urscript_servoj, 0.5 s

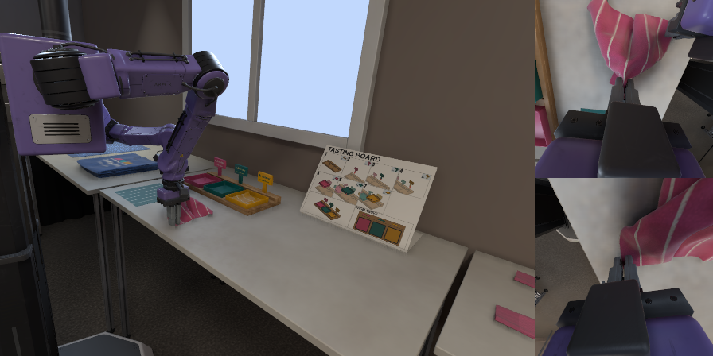R joints 101 -3 38 108 -86 -43 14, 322 -17 13, 1 0 -100, 96 30 1, 8. L joints 21 44 128 123 13 104 134, 368 113 71, 6 -19 -98, -96 -29 0, 7. Torso joints 844. Base. Camera 87 -959 473, 51 81 -29, 85 -51 8
servoj([1.7624, -0.0487, 0.6614, 1.8928, -1.5033, -0.7462, 0.2373]) # right
rq_move(233) # right
servoj([0.3621, 0.7644, 2.2366, 2.1460, 0.2337, 1.8072, 2.3363]) # left
rq_move(235) # left
set_torso([0.844])
set_base([0.000, 0.000, 0.0000])

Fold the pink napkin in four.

servoj([1.7576, -0.0659, 0.6575, 1.8965, -1.5065, -0.7464, 0.3053]) # right
rq_move(231) # right
set_base([0.000, 0.000, -0.0001])
